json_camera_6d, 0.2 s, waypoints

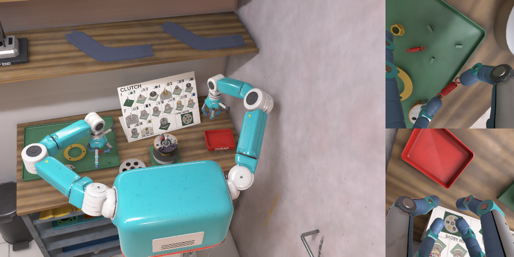R 94 -73 1880, -9 65 75, -100 -5 -8, 33, tips 0 -26 123, 20 0 124, 0 20 124, -20 0 124. L -447 113 1776, -8 66 75, 100 5 7, 36, tips 0 25 111, 87 0 116, 0 -24 111, -88 0 115. Base. Camera 1555, 9 -65 -75
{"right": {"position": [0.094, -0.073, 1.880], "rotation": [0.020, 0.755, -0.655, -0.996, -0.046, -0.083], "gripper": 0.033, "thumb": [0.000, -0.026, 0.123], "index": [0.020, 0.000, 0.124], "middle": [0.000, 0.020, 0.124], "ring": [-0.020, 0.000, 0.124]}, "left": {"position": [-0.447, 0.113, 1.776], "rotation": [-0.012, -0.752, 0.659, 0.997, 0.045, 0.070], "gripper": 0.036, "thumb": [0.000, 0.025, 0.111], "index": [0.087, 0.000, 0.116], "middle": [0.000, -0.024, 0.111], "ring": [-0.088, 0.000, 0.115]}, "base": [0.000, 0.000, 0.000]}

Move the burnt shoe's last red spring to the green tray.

{"right": {"position": [0.094, -0.073, 1.880], "rotation": [0.020, 0.756, -0.655, -0.996, -0.045, -0.082], "gripper": 0.027, "thumb": [0.000, -0.024, 0.122], "index": [0.014, 0.000, 0.121], "middle": [0.000, 0.014, 0.121], "ring": [-0.014, 0.000, 0.121]}, "left": {"position": [-0.491, 0.135, 1.794], "rotation": [-0.073, -0.756, 0.650, 0.994, 0.000, 0.111], "gripper": 0.021, "thumb": [0.000, 0.023, 0.110], "index": [0.087, 0.000, 0.116], "middle": [0.000, -0.020, 0.110], "ring": [-0.087, 0.000, 0.115]}, "base": [0.000, 0.000, 0.000]}
